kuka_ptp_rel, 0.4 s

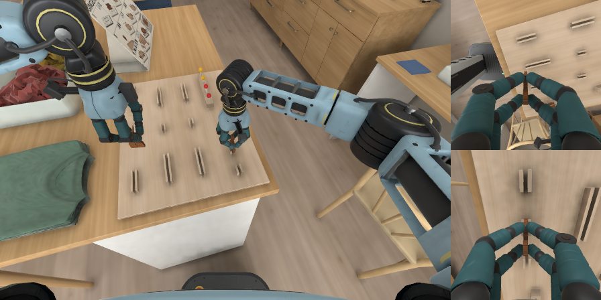R joints 76 13 -86 72 -104 86 135, 519 -21 67, 0 0 -100, -25 97 0, 0, tips 19 -9 131, 19 8 132, -19 8 131, -19 -8 131. L joints 105 58 -91 120 -77 96 62, 402 201 242, 1 0 -100, 100 0 1, 0, tips 19 8 130, 19 -9 130, -19 -8 131, -19 8 130. Torso joints 731. Base. Head 0 55. Camera 127 1 580, 57 0 -82, 0 -100 0

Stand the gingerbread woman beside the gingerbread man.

R: PTP_REL {A1 4.67, A2 7.09, A3 3.07, A4 10.81, A5 4.05, A6 6.02, A7 -6.64}
R: GRIP(0.0)
L: PTP_REL {A1 0.02, A2 -0.09, A3 0.01, A4 0.00, A5 0.02, A6 0.02, A7 0.09}
L: GRIP(0.0)
